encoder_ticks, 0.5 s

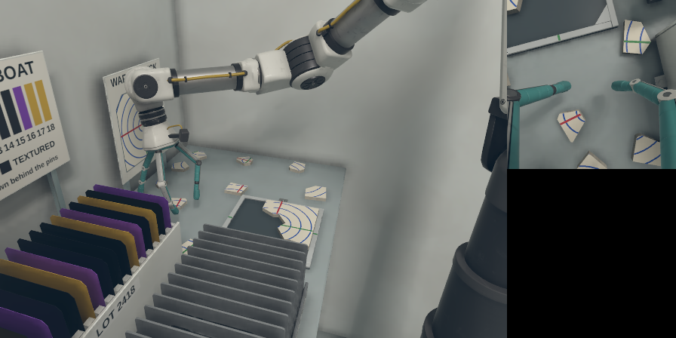R joints 21 45 -21 80 60 -98 -7, 459 -464 849, -18 18 -97, 95 27 -13, 136, tips 0 -42 200, 36 21 200, -120 69 177. Torso joints 538. Base. Camera 458 304 1337, -21 -86 -47, -97 23 1
2285,2560,1813,2953,2726,933,1963,136,0,-42,200,36,21,200,-120,69,177,538,0,0,2048

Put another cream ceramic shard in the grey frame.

2287,2547,1801,2920,2714,960,1945,136,0,-43,200,37,21,200,-119,69,177,538,0,0,2048
